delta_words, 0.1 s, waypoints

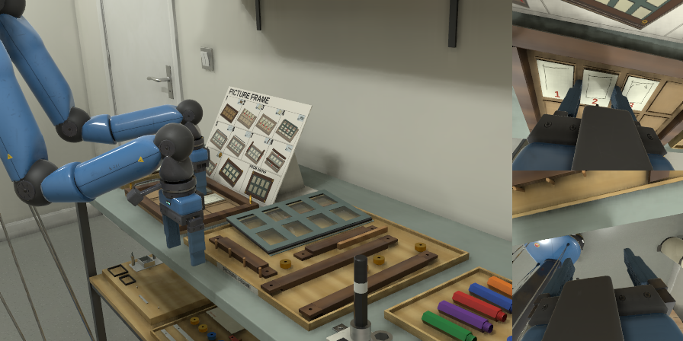R -171 529 1116, 0 100 0, 56 0 -83, 94. L -205 594 1656, 0 100 0, 54 0 -84, 55. Base. Camera 1470, -2 31 95, 100 5 0

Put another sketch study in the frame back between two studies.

R right 0 L up 1 tipaway 0 open 5 B500500500
